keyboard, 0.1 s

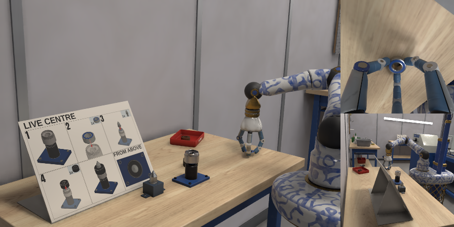R 340 564 1663, 0 100 0, 69 0 -72, 36, tips 0 -26 146, 22 13 146, -23 13 146. Base. Camera 1445, 0 24 97, 100 -2 0

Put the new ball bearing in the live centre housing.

> a7 r8 s8 x15
